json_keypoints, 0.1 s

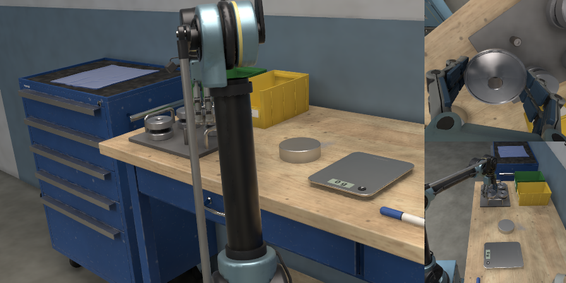R 636 499 112, 0 0 -100, 71 71 0, 95. Camera -406 -653 570, 64 69 -33, 71 -70 -9
{"arm": {"points": [636.9, 498.7, 231.9, 595.7, 457.7, 112.1, 677.1, 539.5, 111.7]}}

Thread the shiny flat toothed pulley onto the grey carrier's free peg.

{"arm": {"points": [629.8, 518.9, 231.9, 594.1, 483.4, 112.1, 664.4, 554.1, 111.7]}}
